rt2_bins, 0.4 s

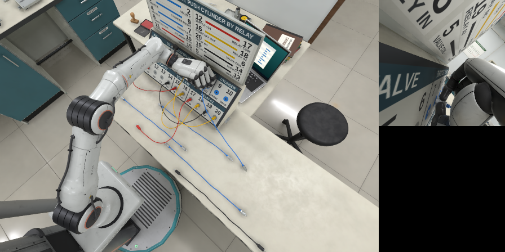R 774 -14 170, -3 -58 -81, 36 -77 54, 0, tips 26 53 155, 26 79 157, 9 64 89, -14 62 79, -31 59 72. Base. Camera 382 -278 892, 24 26 -93, 64 -76 -5

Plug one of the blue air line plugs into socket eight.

0 128 128 128 128 128 128 254 128 128 129 128 128 128 128 128 128 128 128 128 128 128 128 128 128 128
